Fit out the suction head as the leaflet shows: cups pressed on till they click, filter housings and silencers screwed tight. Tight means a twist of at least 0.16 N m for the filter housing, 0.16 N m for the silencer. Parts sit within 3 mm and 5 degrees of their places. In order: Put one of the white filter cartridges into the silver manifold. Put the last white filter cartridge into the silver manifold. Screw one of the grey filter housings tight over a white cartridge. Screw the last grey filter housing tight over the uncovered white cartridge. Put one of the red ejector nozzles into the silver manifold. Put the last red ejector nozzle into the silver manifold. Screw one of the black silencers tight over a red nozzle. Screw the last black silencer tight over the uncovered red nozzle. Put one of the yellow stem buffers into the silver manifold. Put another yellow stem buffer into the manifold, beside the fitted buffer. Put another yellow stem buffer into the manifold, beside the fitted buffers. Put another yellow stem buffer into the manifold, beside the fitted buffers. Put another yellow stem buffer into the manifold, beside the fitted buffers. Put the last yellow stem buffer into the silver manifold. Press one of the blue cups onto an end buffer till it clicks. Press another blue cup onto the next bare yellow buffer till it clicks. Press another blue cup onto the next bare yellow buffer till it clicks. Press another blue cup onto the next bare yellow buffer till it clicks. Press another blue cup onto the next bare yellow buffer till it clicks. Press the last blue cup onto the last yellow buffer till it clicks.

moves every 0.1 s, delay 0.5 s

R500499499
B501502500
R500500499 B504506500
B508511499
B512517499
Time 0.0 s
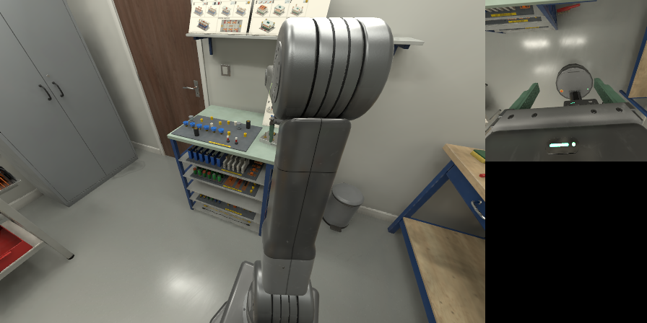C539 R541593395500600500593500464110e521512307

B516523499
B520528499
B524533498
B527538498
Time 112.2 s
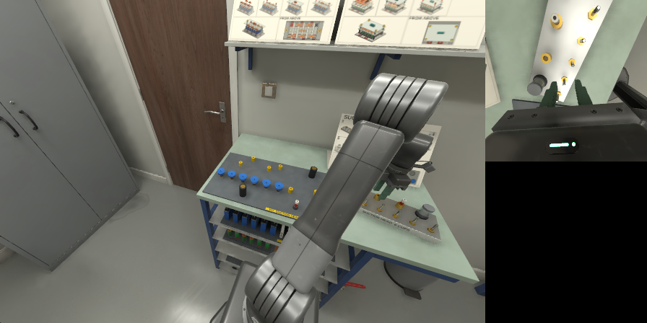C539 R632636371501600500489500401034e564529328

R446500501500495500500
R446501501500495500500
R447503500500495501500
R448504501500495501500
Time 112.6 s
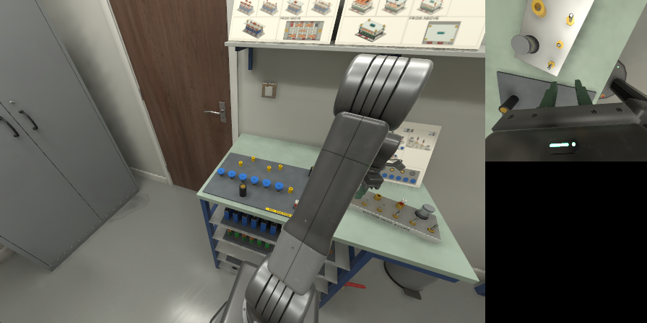C539 R608636372501600500498500400034e551522324

R450507501500495501500
R453511500500495501500
R465514500500496500500
R477515500500497500500
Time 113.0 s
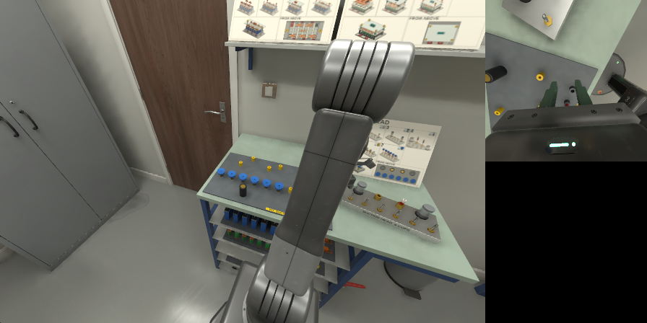C539 R585636372501600500506500400034e539517320

R489513500
R496510500
hold
hold
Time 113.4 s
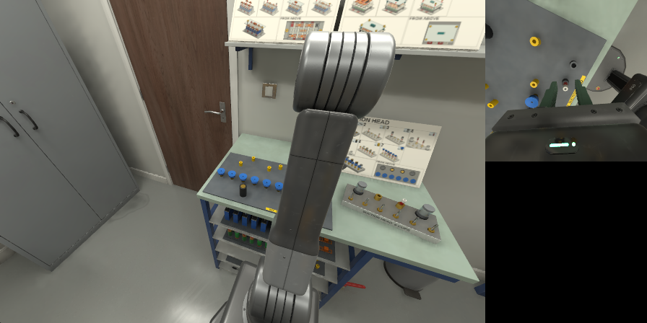C539 R563640373500600500513500401034e530515317

hold
hold
hold
R501500499
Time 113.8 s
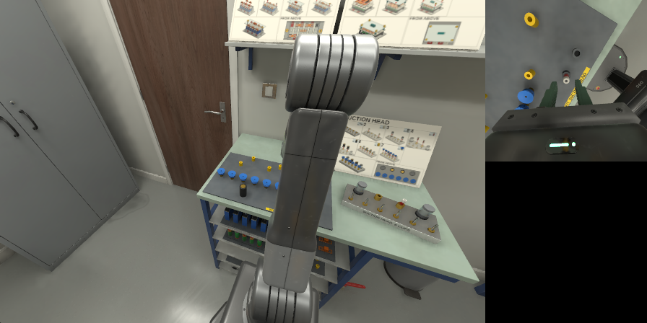C539 R557645373500600500516499401034e528516321

hold
R501500500
hold
R500500499
hold
R500504499
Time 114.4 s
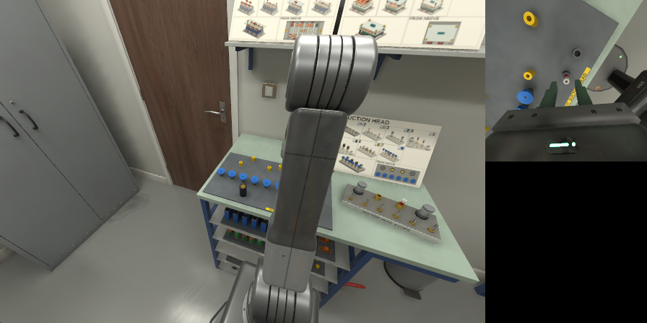C539 R557646373500600500516500401034e528516321

R500508499
R500514498
R500518499
R500515499
R499510499
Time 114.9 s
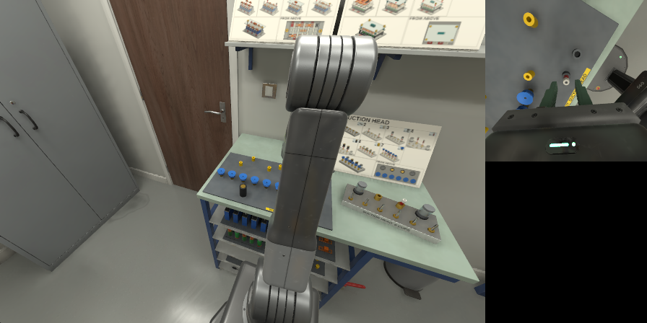C539 R557646373500600500516500401034e529516321

hold
R500501499
R500500499501500500472
hold
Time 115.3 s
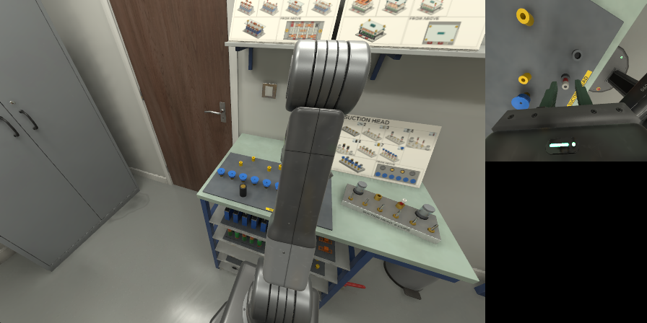C539 R557651372500600499516499401034e530518326

hold
hold
hold
hold
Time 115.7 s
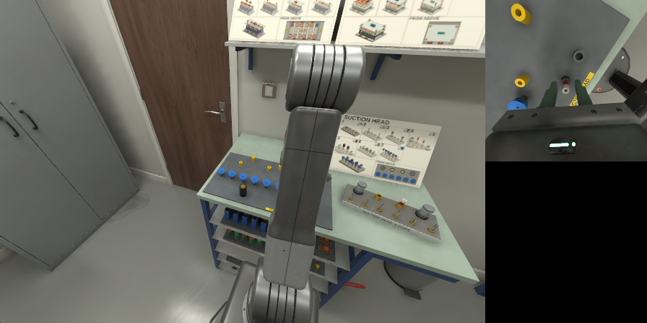C539 R557655372500600500516500401034e530519328

hold
hold
R500493500
R500485500
